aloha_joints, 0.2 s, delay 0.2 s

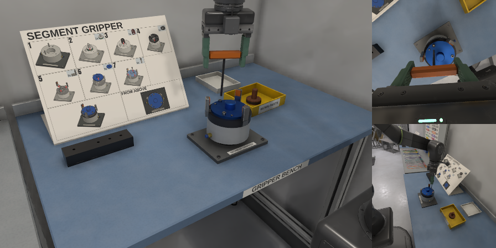R joints -22 23 83 0 74 48, 504 111 214, 0 0 -100, -44 -90 0, 79. Torso joints 438. Base. Camera -38 579 459, 72 -47 -51, -55 -84 1
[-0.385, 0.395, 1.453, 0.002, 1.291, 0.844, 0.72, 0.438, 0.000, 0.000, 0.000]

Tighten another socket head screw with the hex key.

[-0.411, 0.370, 1.470, 0.002, 1.303, -0.004, 0.63, 0.438, 0.000, 0.000, 0.000]
